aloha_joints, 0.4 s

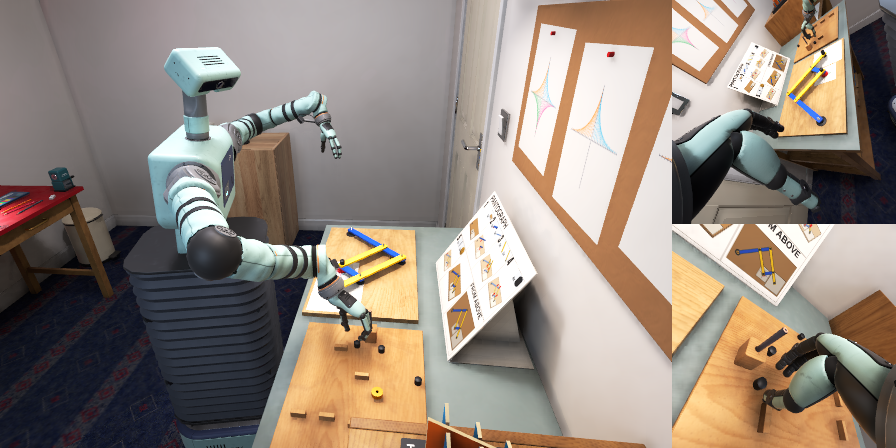R joints 54 88 -78 124 54 -79 132, 420 -389 62, -1 0 -100, 79 -61 -1, 29, tips 13 18 104, 18 60 105, 3 60 105. L joints 20 84 5 106 139 -93 -9, 420 369 273, 0 0 -100, -50 87 0, 81, tips 13 10 103, 18 -89 104, 3 -90 105. Torso joints 248. Base. Camera 348 -1105 734, 5 88 -46, 100 -8 -5
[0.348, 1.474, 0.080, 1.853, 2.428, -1.618, -0.156, 1.00, 0.013, 0.010, 0.103, 0.018, -0.089, 0.104, 0.003, -0.090, 0.105, 0.938, 1.534, -1.368, 2.166, 0.946, -1.387, 2.312, 0.36, 0.013, 0.018, 0.104, 0.018, 0.060, 0.105, 0.003, 0.060, 0.105, 0.248, 0.000, 0.000, 0.000]

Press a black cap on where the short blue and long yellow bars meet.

[0.346, 1.474, 0.081, 1.854, 2.429, -1.618, -0.156, 1.00, 0.013, 0.010, 0.103, 0.018, -0.089, 0.104, 0.003, -0.089, 0.105, 0.920, 1.500, -1.372, 2.124, 0.919, -1.375, 2.320, 0.37, 0.013, 0.018, 0.104, 0.018, 0.060, 0.105, 0.003, 0.060, 0.105, 0.248, 0.000, 0.000, 0.000]
